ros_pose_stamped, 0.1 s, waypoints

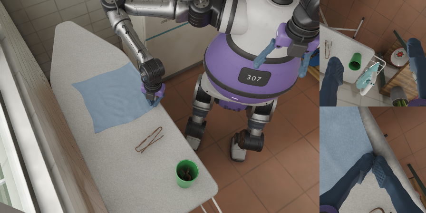R 322 -375 896, 0 0 -100, 4 100 0, 1. L 377 -10 1295, 0 0 -100, 0 100 0, 100. Camera 891 -199 1829, -51 -13 -85, -25 97 0
right_pose: {position: {x: 0.3223, y: -0.3745, z: 0.8958}, orientation: {x: 0.019, y: 1.000, z: -0.001, w: 0.001}}
right_gripper: {position: 0.0007}
left_pose: {position: {x: 0.3769, y: -0.0099, z: 1.2946}, orientation: {x: 0.000, y: -1.000, z: 0.001, w: 0.001}}
left_gripper: {position: 0.1000}

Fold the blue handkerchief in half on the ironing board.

right_pose: {position: {x: 0.3220, y: -0.3798, z: 0.9076}, orientation: {x: 0.016, y: 1.000, z: -0.001, w: 0.002}}
right_gripper: {position: 0.0003}
left_pose: {position: {x: 0.3766, y: -0.0098, z: 1.2949}, orientation: {x: 0.000, y: -1.000, z: 0.001, w: 0.001}}
